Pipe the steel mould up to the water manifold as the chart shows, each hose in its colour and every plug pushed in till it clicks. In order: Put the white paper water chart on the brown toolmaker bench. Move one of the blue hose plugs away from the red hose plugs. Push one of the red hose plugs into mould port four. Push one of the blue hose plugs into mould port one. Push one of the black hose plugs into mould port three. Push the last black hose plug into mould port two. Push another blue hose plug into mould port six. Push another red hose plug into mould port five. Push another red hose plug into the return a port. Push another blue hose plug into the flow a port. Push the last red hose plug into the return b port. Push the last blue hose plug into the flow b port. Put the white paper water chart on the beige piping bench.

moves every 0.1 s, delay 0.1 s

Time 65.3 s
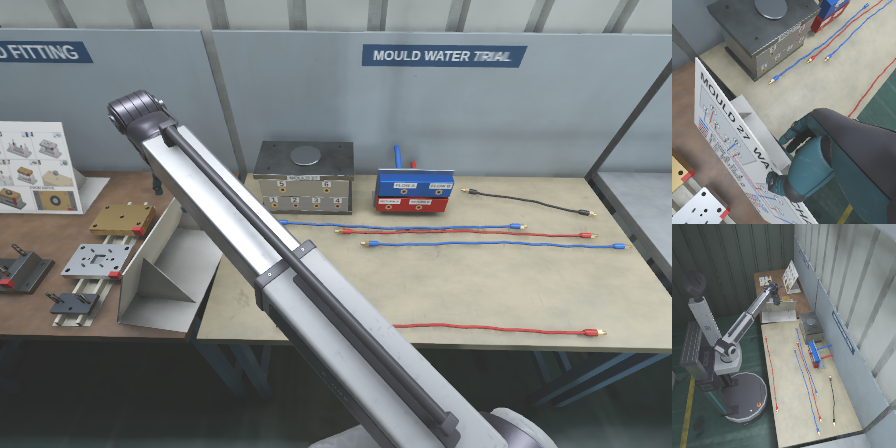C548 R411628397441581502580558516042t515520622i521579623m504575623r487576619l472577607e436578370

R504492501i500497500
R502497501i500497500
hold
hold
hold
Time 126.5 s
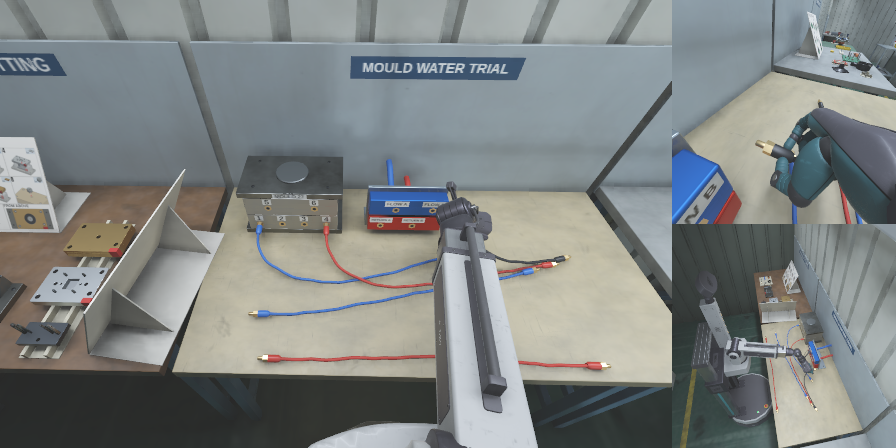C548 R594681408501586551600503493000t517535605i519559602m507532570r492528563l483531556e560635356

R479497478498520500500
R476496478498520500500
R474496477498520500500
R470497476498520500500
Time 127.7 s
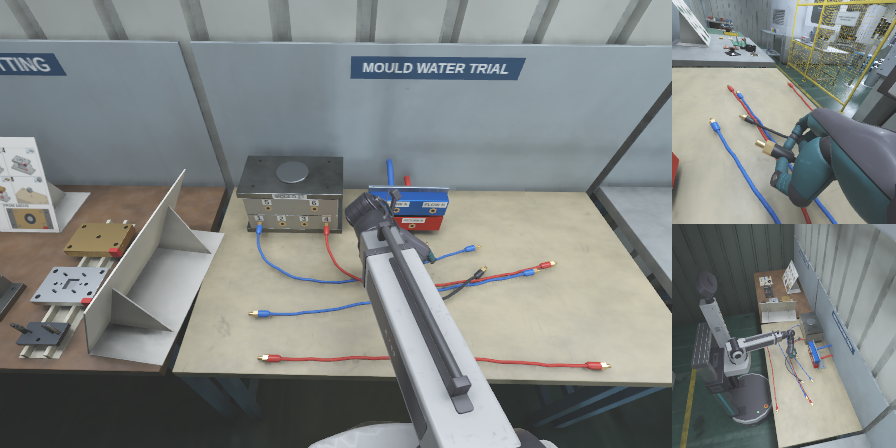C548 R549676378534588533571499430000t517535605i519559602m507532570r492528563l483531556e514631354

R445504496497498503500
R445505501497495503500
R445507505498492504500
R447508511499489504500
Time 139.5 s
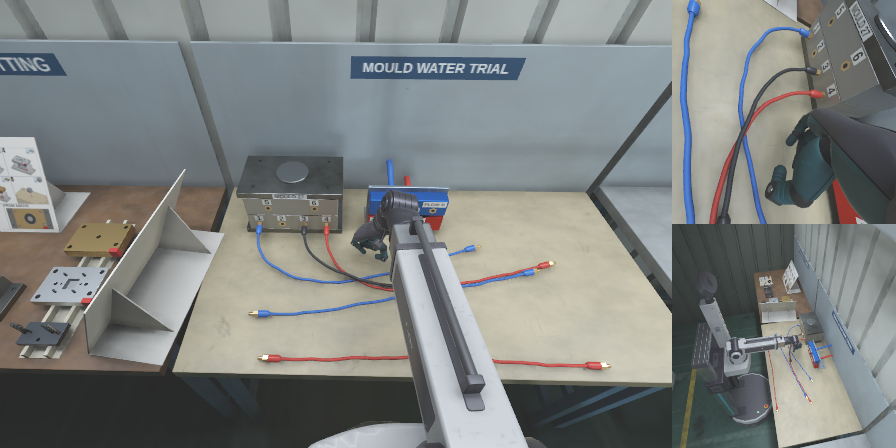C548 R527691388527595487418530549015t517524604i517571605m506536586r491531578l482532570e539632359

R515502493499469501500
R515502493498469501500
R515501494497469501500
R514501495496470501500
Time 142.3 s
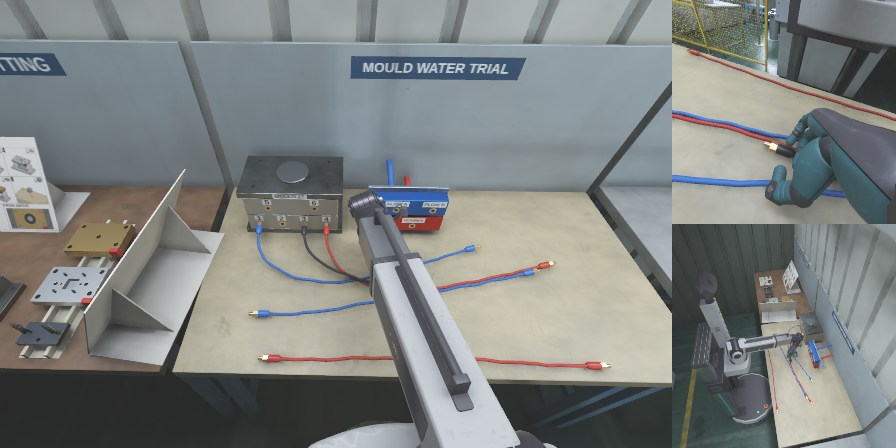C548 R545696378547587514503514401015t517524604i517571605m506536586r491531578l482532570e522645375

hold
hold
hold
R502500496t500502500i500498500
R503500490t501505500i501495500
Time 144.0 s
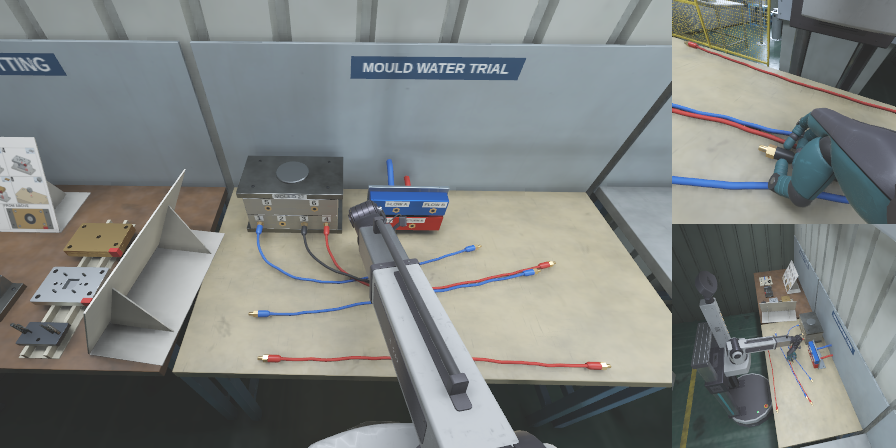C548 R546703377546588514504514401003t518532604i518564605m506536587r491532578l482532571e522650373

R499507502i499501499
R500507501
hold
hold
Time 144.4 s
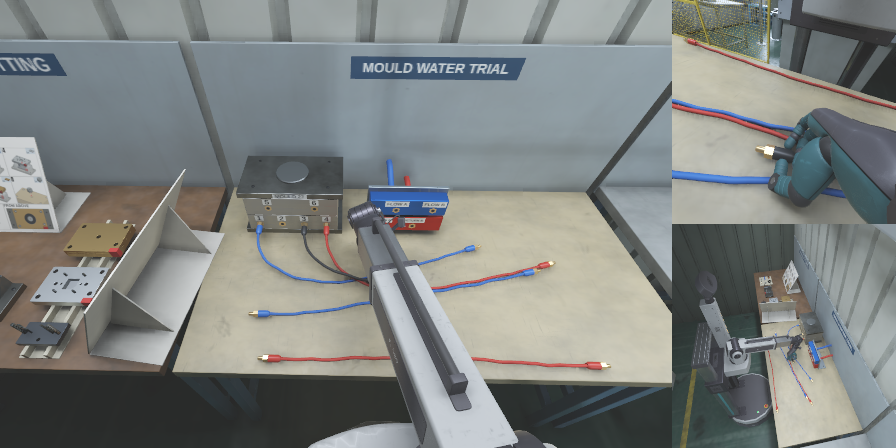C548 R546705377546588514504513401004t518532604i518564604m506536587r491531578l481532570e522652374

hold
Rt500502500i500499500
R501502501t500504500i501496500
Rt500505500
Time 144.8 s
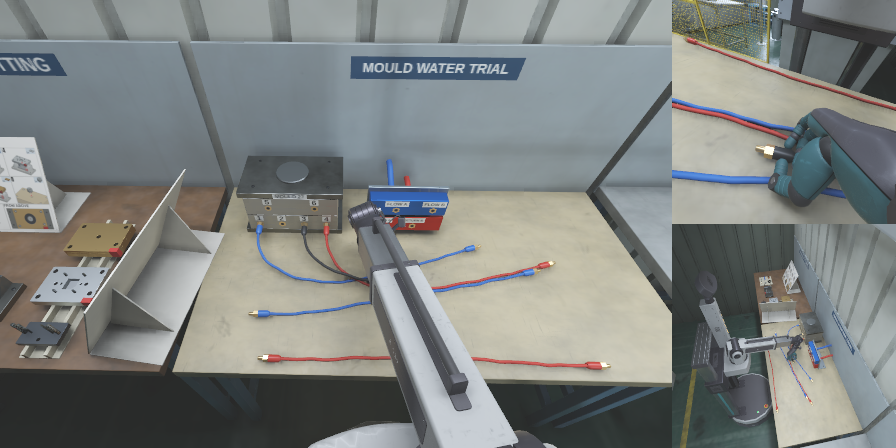C548 R546705377545588513504513401002t518533604i518563604m506536587r491531578l481532571e522652374

Rt500501500i499500500
Rt501509495i502490495m500499497r500500498l501500498
Rt502519488i504481487m500498496r500499496l502499496
Rt504525482i506476481m500498496
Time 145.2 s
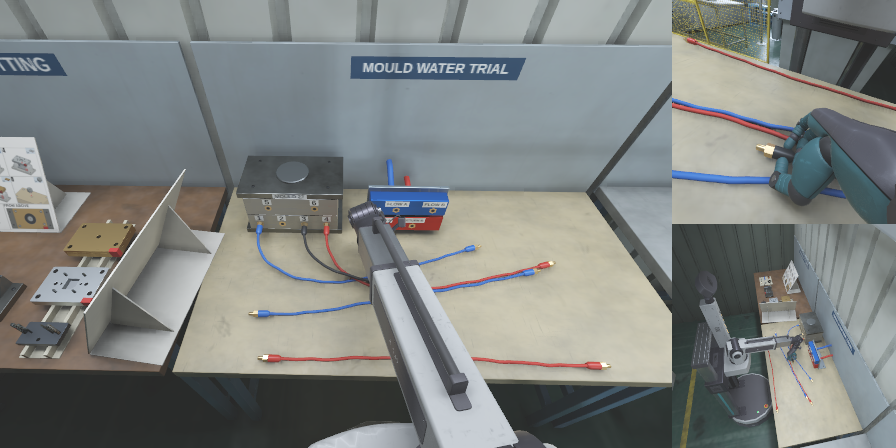C548 R546705377546588513504513401000t518534605i519561604m506535585r491531576l482532568e522652374

Rt503526481m500498496r500499496l502500496
R501502502t503527480i505479484m500498496r501499496l502500496
Rt503527479m500499496r501499496l501500496
Rm500499496r501499496l501499496
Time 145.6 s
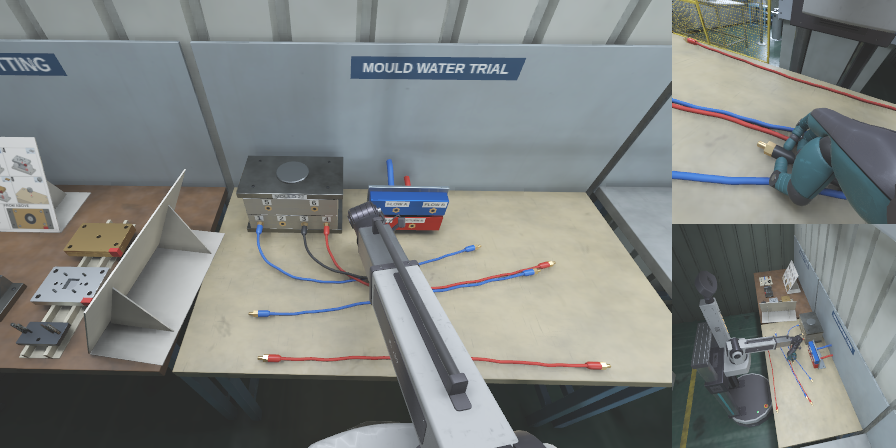C548 R546705377546588514504513401000t518535606i519560603m506533580r492530573l483531563e522652374

Ri505478483m500499496r500499496l500499496
R501501502501501500500t503527478m500499496r500499496l500500496
R503496503501502501500m500499496r500499496
R506491504502503502500m500499496r500499496l500501498
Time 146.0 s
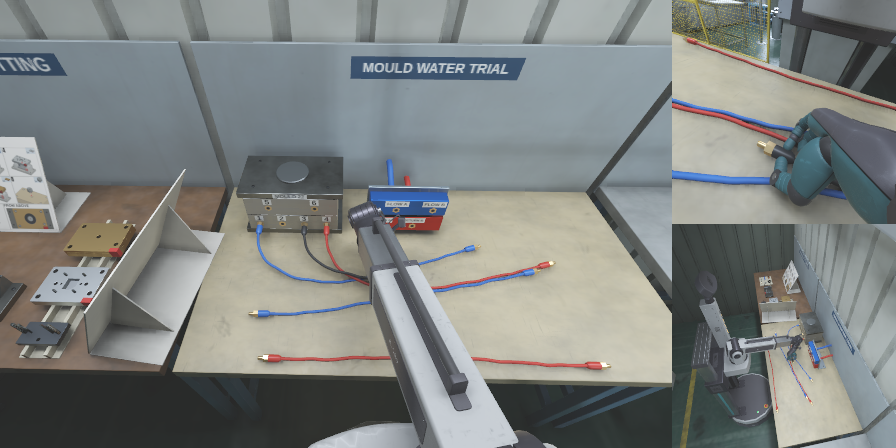C548 R546704378545588514503514401000t518535606i519560603m507532575r492529569l483531558e523651374

R510490507503506504500i505477482m500500497r500500496
R513491508504509507500
R514494510505512508500m500501498r500500497
R513497510507513508500
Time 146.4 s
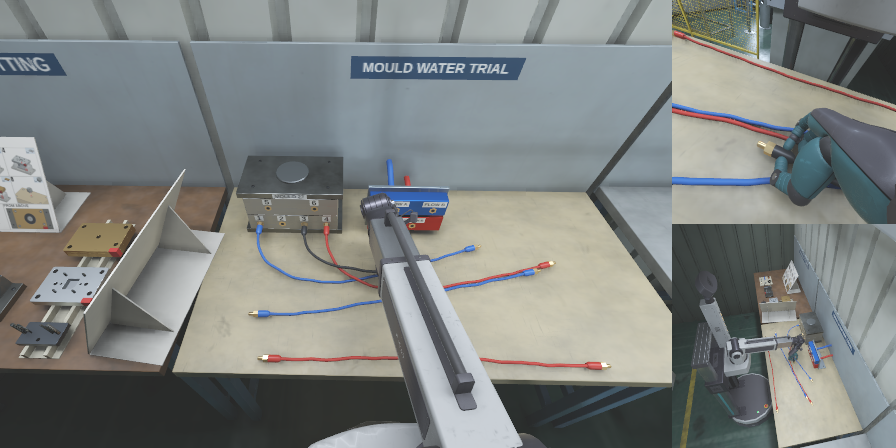C548 R550700380539591514490519402000t518535606i519560603m507532572r492529566l483531557e532646377

R510499510507515508500
R508499509507516507500
R506500508508517506500
R504500506508517505500
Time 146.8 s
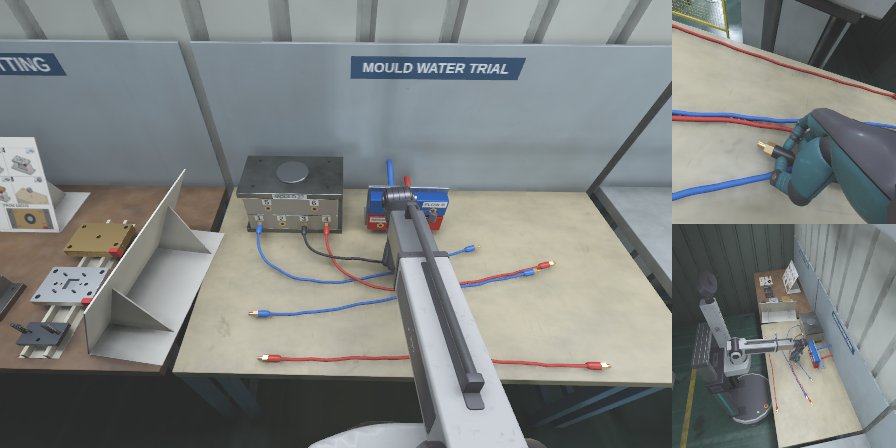C548 R553700384534593515466527410000t518535606i519560603m507532571r492529565l483531557e542642378

R501499506508517505500
R499498506507518504500
R496498504507518503500
R494498504507518502500
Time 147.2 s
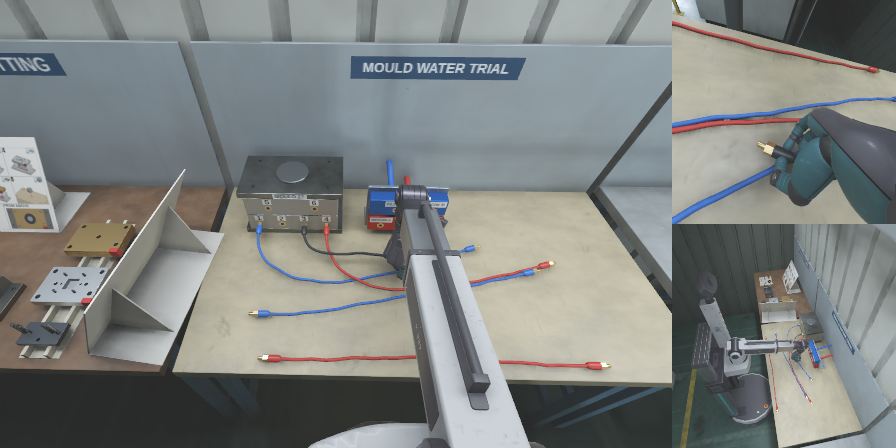C548 R552700386533593517443534425000t518535606i519560603m507532571r492528565l483531557e548640376

R493497503507518501500
R492497503506518500500
R490497502505518500500
R488496502505519500500
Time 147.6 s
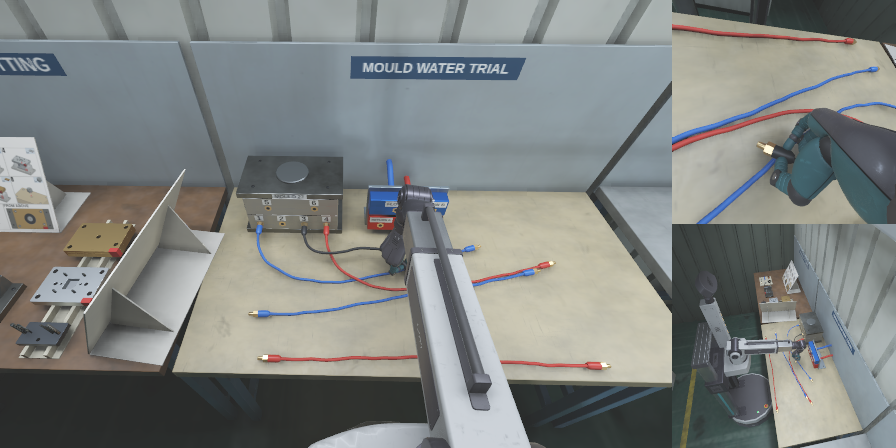C548 R549699387537591516426540446000t518535606i519560603m507532571r492528565l483531557e547638373

R487496501505519499500
R486496501504519499500
R485495501503518499500
R484494502503519499500
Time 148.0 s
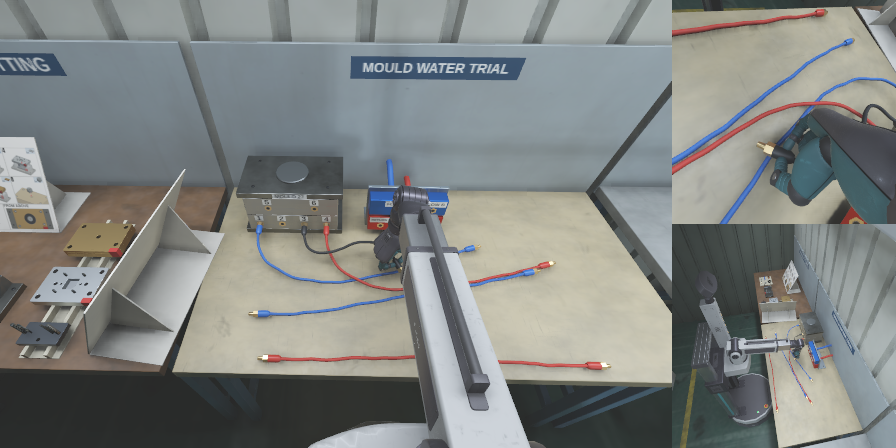C548 R543697387543590510415544470000t518535606i519560603m507532571r492528565l483531557e544636369

R483495501503519498500
R483495501503519498500
R483495501502519498500
R483494501501519498500
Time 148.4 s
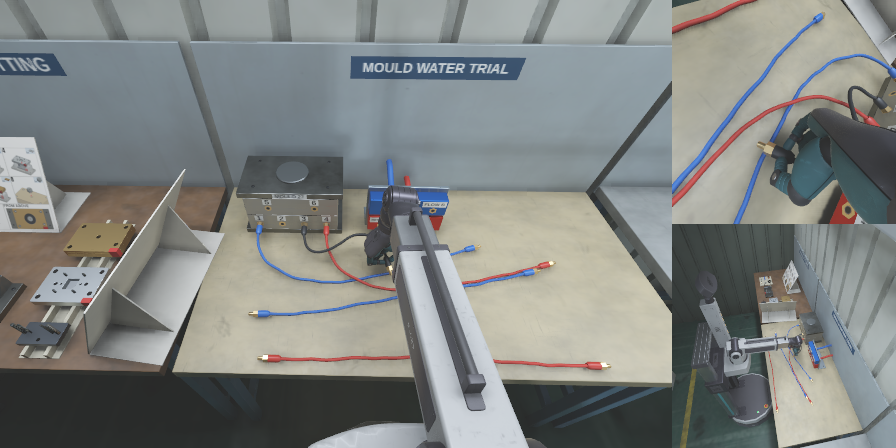C548 R536694387547588501412547496000t518535606i519560603m507532571r492528565l483531557e538634367

R482495501501519498500
R482495501501519498500
R482495501500519499500
R482494501500519499500
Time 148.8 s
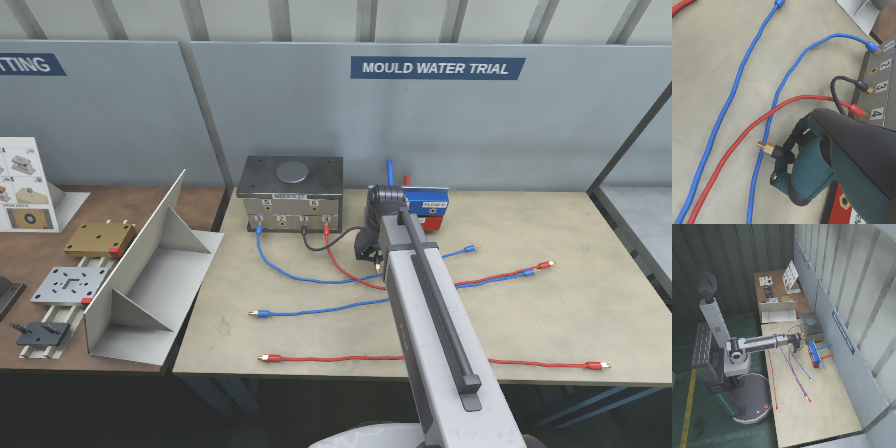C548 R528692387548587488416550521000t518535606i519560603m507532571r492528565l483531557e531632366

R481495501500519499500
R482495501500519499500
R482495502499519499500
R482495502499519499500
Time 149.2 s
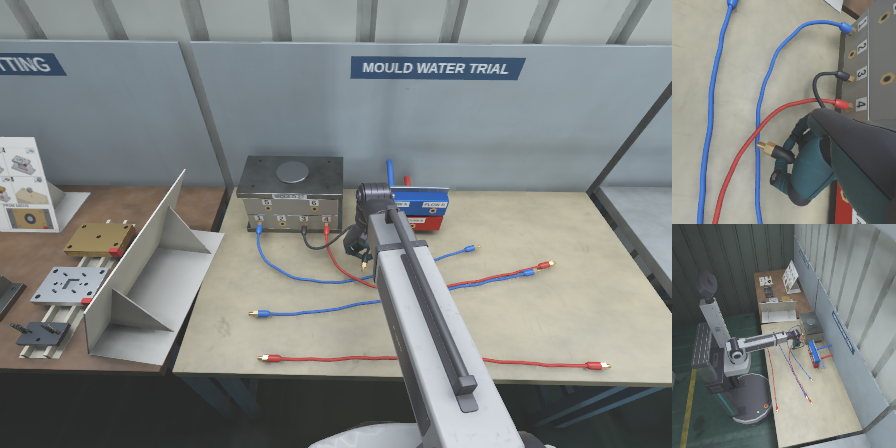C548 R520690387545586474426552543000t518535606i519560603m507532571r492528565l483531557e524630366

R481496502499519499500
R482496501499519500500
R482495501499519500500
R482495502499519500500
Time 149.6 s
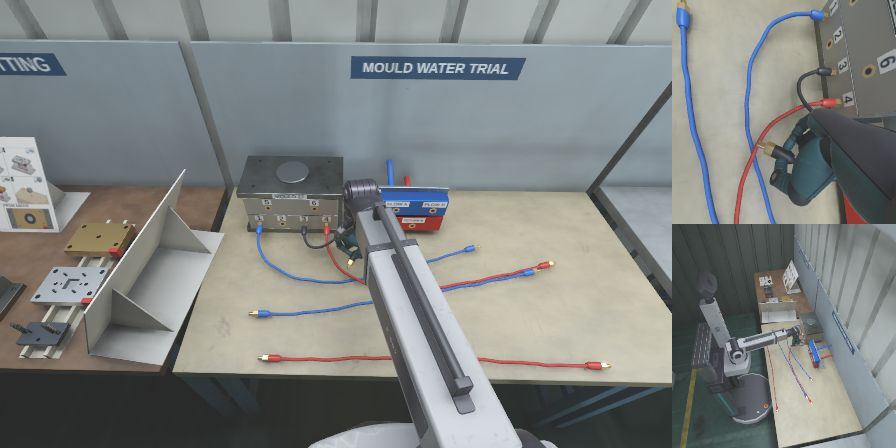C548 R512688386537585462441553561000t518535606i519560603m507532571r492528565l483531557e518629366

R482496502499519501500
R482497502499519501500
R483497502499519502500
R483497503499519502500
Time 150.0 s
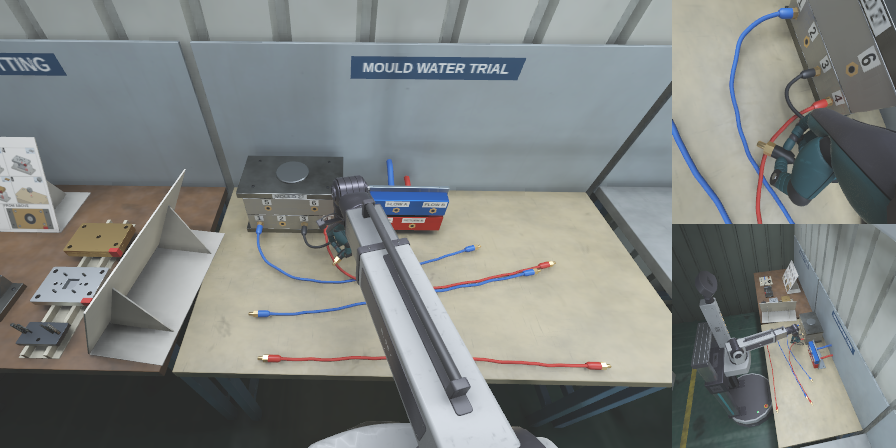C548 R504686387524584452460554574000t518535606i519560603m507532571r492528565l483531557e513627367

R483497503499519502500
R483497502499519502500
R484498502500519502500
R484498503500519502500
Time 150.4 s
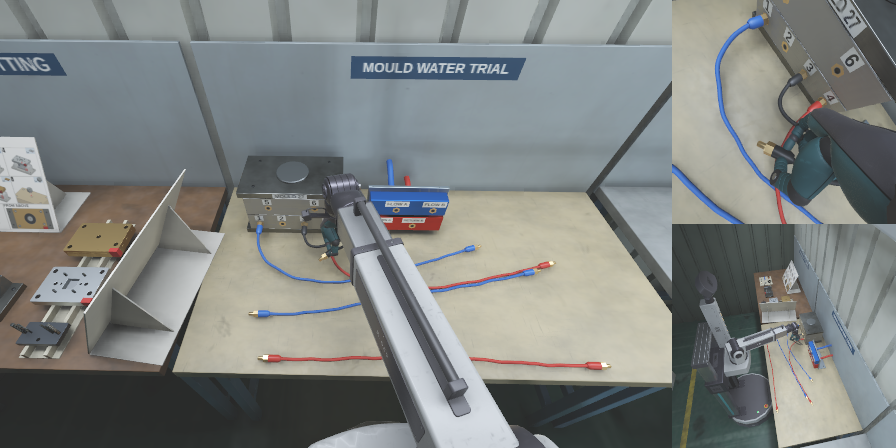C548 R496685387507584447481553582000t518535606i519560603m507532571r492528565l483531557e508627367

R484499503501519503500
R485499503501519503500
R485500503501519503500
R485500503502519503500
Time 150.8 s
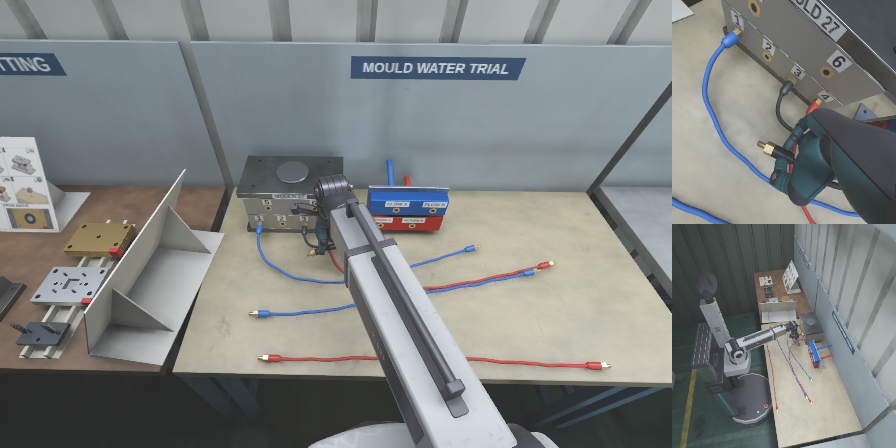C548 R488685388489585449502552585000t518535606i519560603m507532571r492528565l483531557e504627366

R486501503502519503500
R486501503503519503500
R486501504503518503500
R487502504503518503500
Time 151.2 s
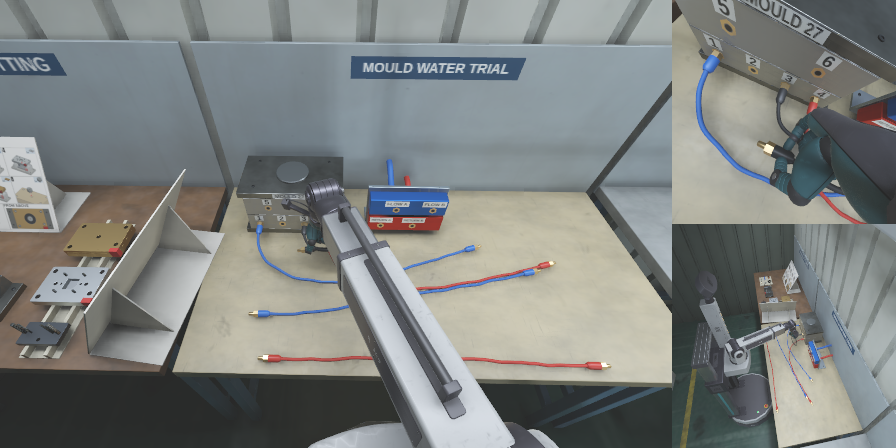C548 R481685390473586457524549584000t518535606i519560603m507532571r492528565l483531557e500627363

R487503505504519503500
R487503505505519502500
R487503505505518502500
R488503505505518501500
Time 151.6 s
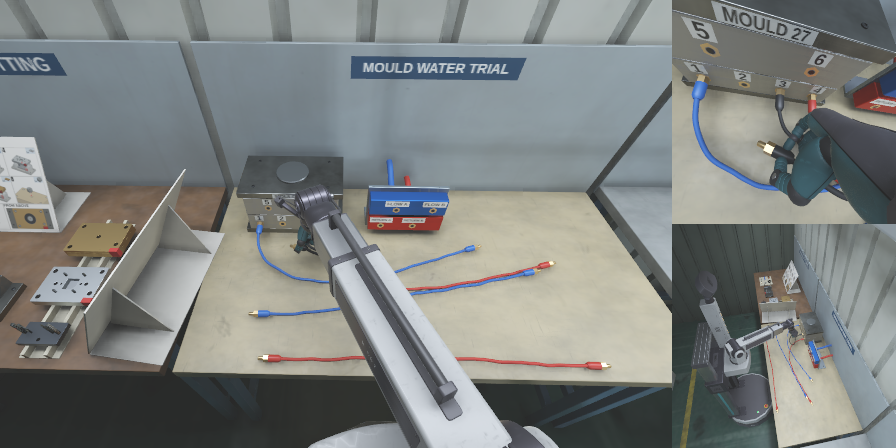C548 R475687392460587472544545577000t518535606i519560603m507532571r492528565l483531557e495629359

R488504505505519501500
R488504505505519501500
R488505505506518500500
R489505506506518500500
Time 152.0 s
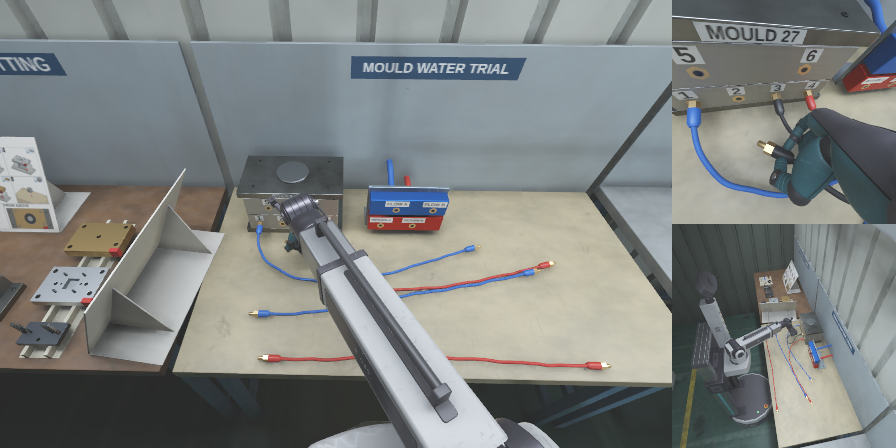C548 R469689395454589491564540566000t519535606i519560603m507532571r492528565l483531557e488631356

R489505506506518500500
R489506506506518499500
R489506507506518498500
R489507507506518498500
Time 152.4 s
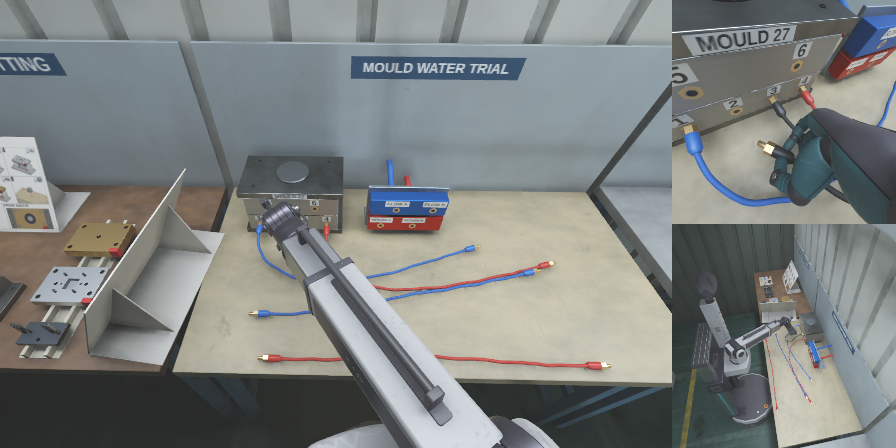C548 R464691398456589511580533550000t518535606i519560603m507532571r492528565l483531557e479635354

R491506507505517498500
R491506507505516498500
R492505507505515498500
R493506506504514498500
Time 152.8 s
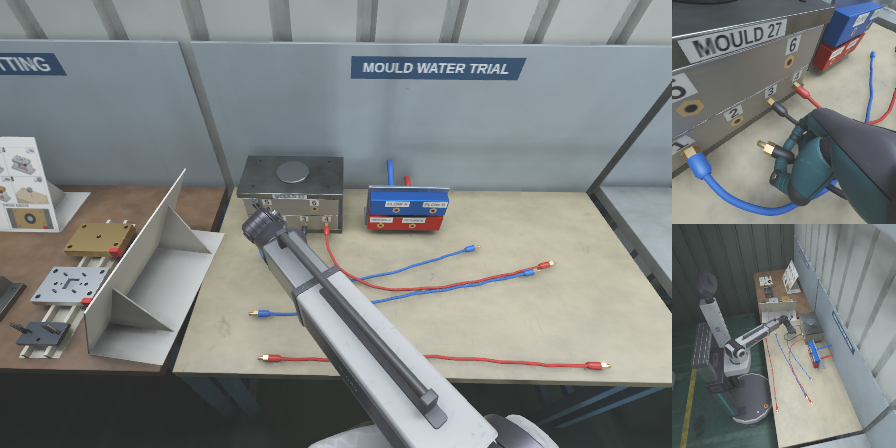C548 R460694401463589528591528532000t518535606i519560603m507532571r492528565l483531557e469639354

R494506506504513497500
R495505507504512497500
R496504507503512497500
R496504507503511498500
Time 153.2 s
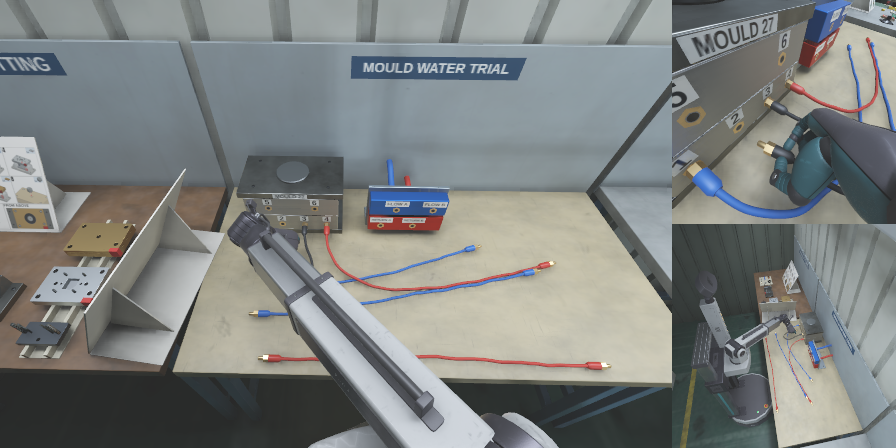C548 R458696404473588539596522516000t518535606i519560603m507532571r492528565l483531557e461642357

R496505507503510498500
R498505507503510497500
R500504507502509497500
R501503506502507498500
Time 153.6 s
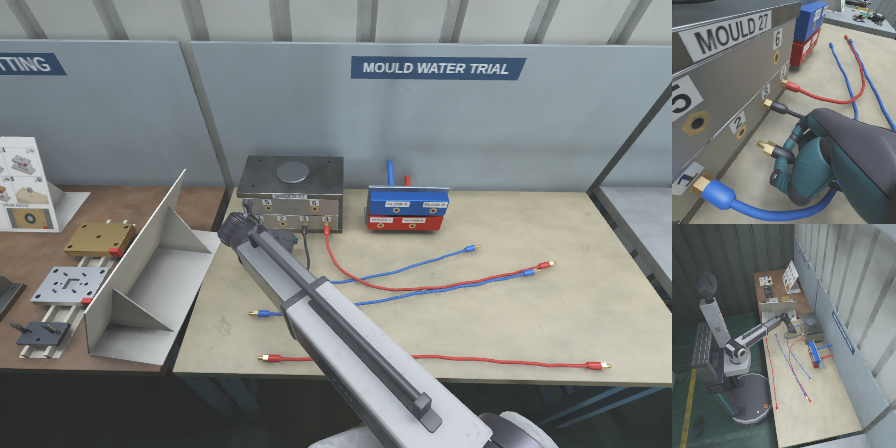C548 R457698407482587546598518503000t518535606i519560603m507532571r492528565l483531557e454646360

R503502505501505499500
R504500505501504499500
hold
hold
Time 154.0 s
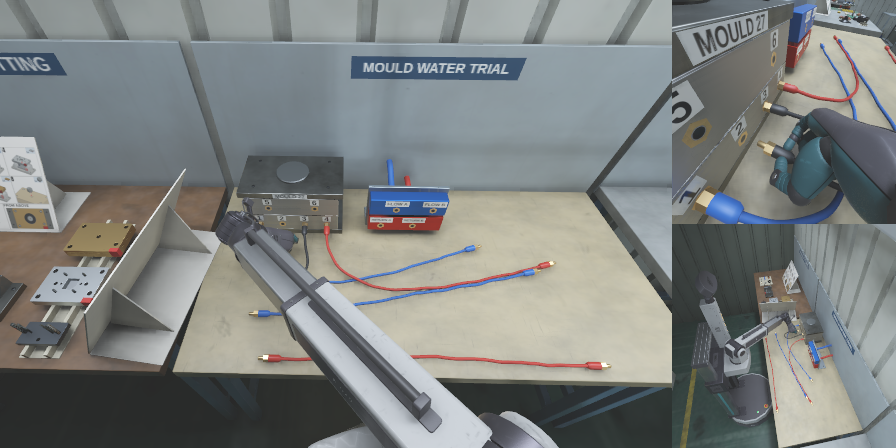C548 R458698408486587548599517498000t518535606i519560603m507532571r492528565l483531557e453647362

hold
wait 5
R500496502499497500500
R499492504499494500500
R499492506499494500500
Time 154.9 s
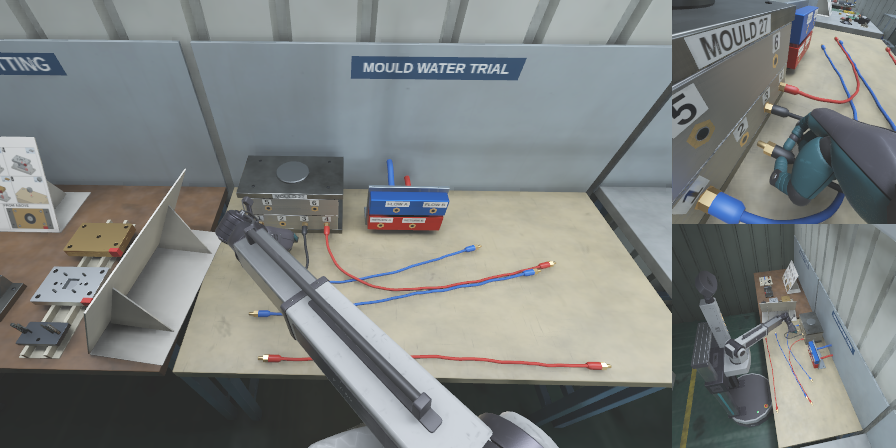C548 R457696409485587547599517502000t518535606i519560603m507532571r492528565l483531557e453645362

R499494508499496501500
R500497507
R501498503500499500500
R501499501
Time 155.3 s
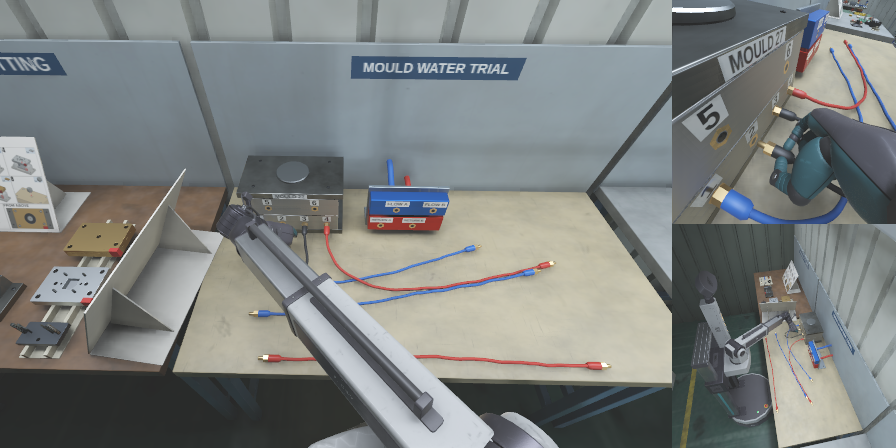C548 R457695411482587545598517505000t518535606i519560603m507532571r492528565l483531557e454644364

hold
hold
R501500502
R501500504
R501500505
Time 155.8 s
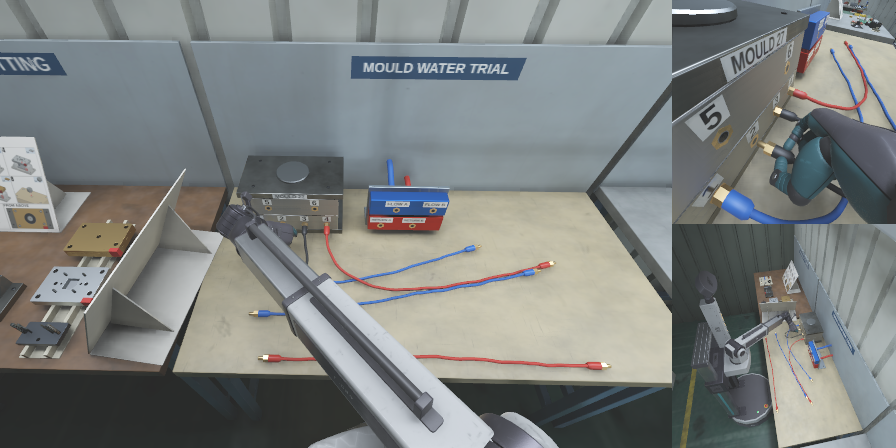C548 R457695412483587545598517505000t518535606i519560603m507532571r492528565l483531557e454644364

R501499504
R501499504
R501500505
R501500504
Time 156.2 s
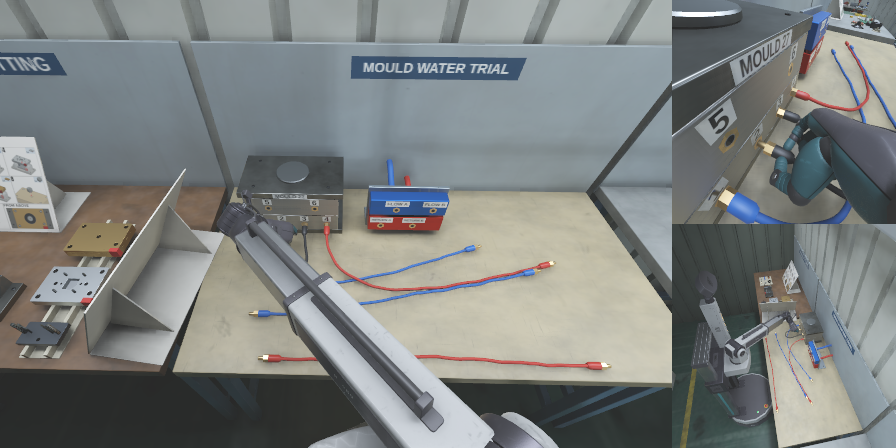C548 R457695413483587545598517505000t518535606i519560603m507532571r492528565l483531557e454644366

hold
hold
R501501498499500500500
R501502494
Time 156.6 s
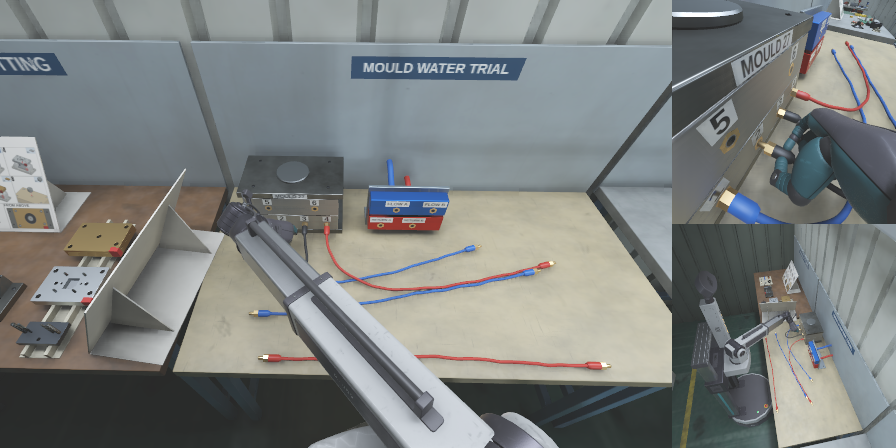C548 R457695413483587545598517505000t518535606i519560603m507532571r492528565l483531557e454644366

hold
R501500498
hold
hold
hold
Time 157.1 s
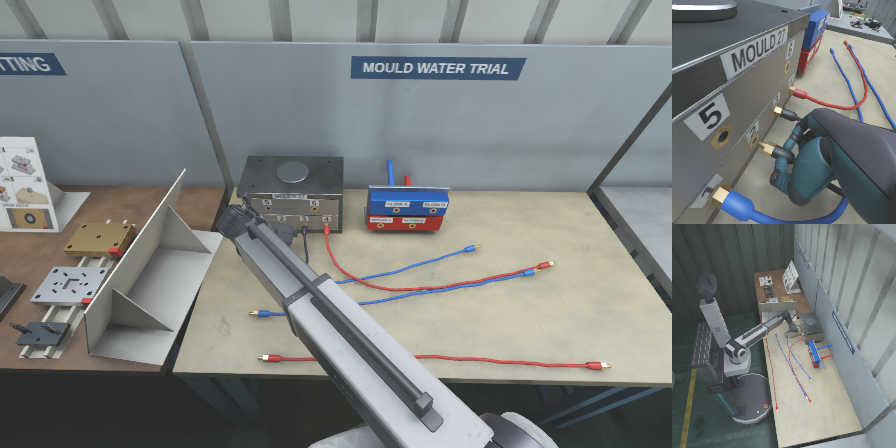C548 R457695411483588545598517505000t518535606i519560603m507532571r492528565l483531557e454644364

R501500502499500500500
R501499504
R501499504
R501500503499500501500
R501500504
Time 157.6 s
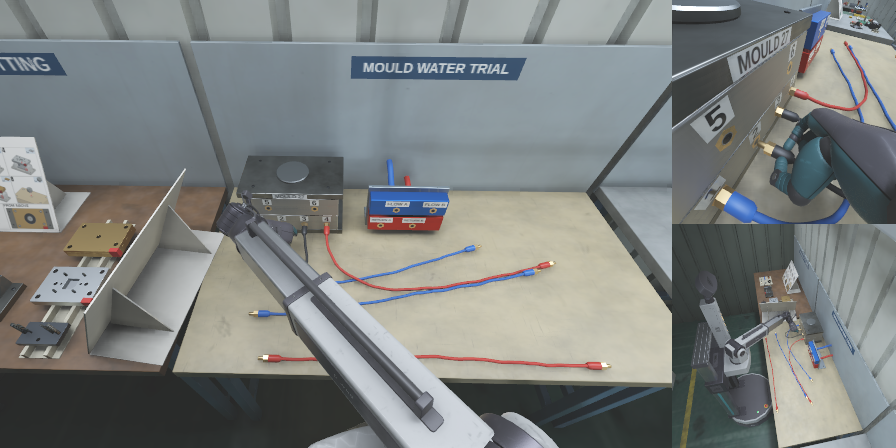C548 R457695412483588544598517505000t518535606i519560603m507532571r492528565l483531557e454644366

R501500505500500500500
hold
R501500502
hold
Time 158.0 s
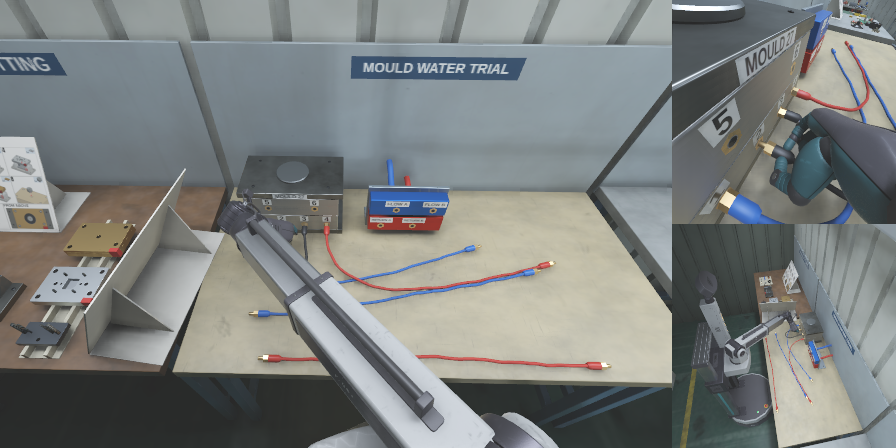C548 R457695414483588544598517504000t518535606i519560603m507532571r492528565l483531557e454644367

hold
R500499503
R500499505499500500500
R501500507
R501500508
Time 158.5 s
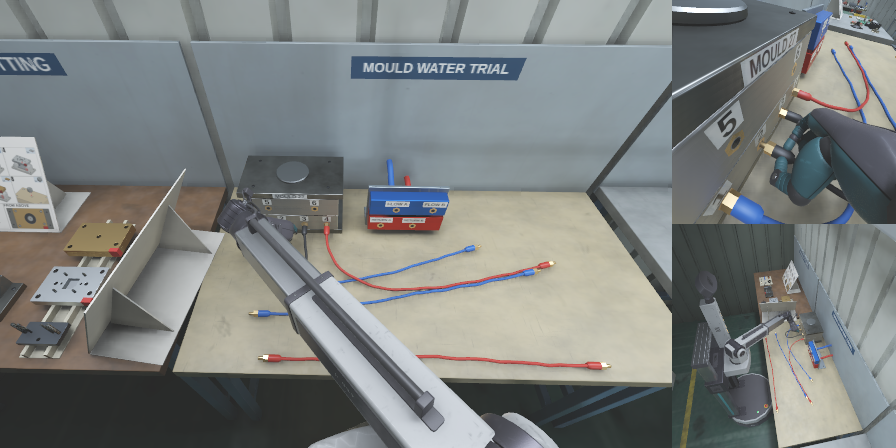C548 R457695415483589543598517504000t518535606i519560603m507532571r492528565l483531557e453643369

R501500508
R501500508
R501500509
R500501511
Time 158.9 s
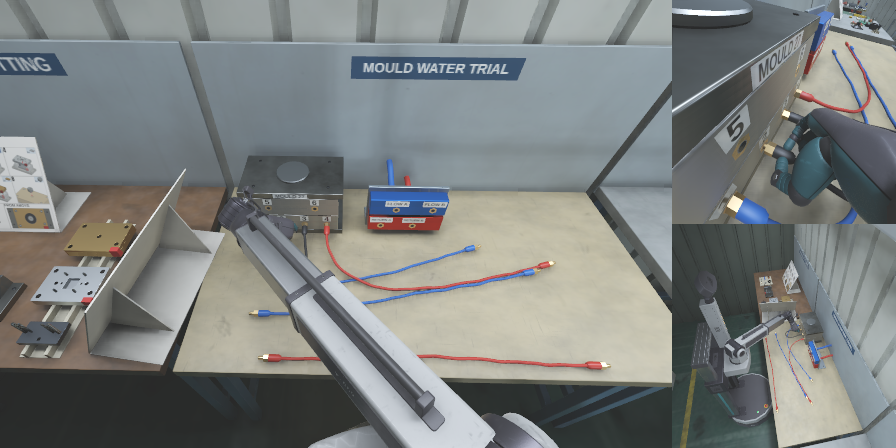C548 R457695416483589543599517504000t517536606i519560603m507532571r492528565l483531557e453643370

R500501512
R500501512
hold
hold
